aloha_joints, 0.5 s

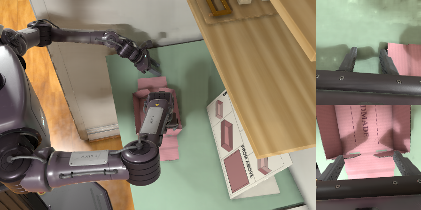R joints 95 22 -115 86 -52 8 -98, 527 -29 74, 7 25 -97, 96 -27 0, 100. L joints 31 51 -43 80 -32 -20 -115, 647 310 23, 66 -18 -73, -26 -97 0, 46. Torso joints 760. Base. Camera 260 -675 1215, 21 54 -81, 93 -36 1
[0.544, 0.885, -0.745, 1.400, -0.567, -0.355, -2.005, 0.42, 1.653, 0.386, -2.002, 1.509, -0.914, 0.141, -1.711, 0.91, 0.760, 0.000, 0.000, 0.000]

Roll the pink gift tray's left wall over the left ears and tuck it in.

[0.537, 0.892, -0.705, 1.479, -0.616, -0.417, -1.964, 0.42, 1.638, 0.375, -2.016, 1.504, -0.909, 0.123, -1.714, 0.93, 0.759, 0.000, 0.000, 0.000]
